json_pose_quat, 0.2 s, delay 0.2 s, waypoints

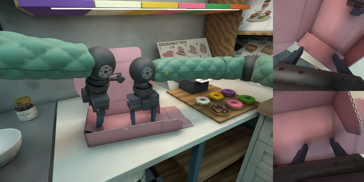R 634 -89 15, 0 0 -100, -26 -97 0, 71. L 703 73 80, 38 8 -92, -92 8 -38, 93. Base. Camera 246 170 354, 78 -47 -40, -53 -85 -4
{"right": {"position": [0.634, -0.089, 0.015], "rotation": [0.000, 0.991, -0.130, 0.000], "gripper": 0.071}, "left": {"position": [0.703, 0.073, 0.080], "rotation": [0.173, -0.669, 0.716, -0.103], "gripper": 0.093}, "base": [0.000, 0.000, 0.000]}

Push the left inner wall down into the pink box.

{"right": {"position": [0.634, -0.089, 0.011], "rotation": [-0.002, 0.992, -0.129, 0.002], "gripper": 0.070}, "left": {"position": [0.701, 0.081, 0.080], "rotation": [0.182, -0.745, 0.633, -0.108], "gripper": 0.083}}
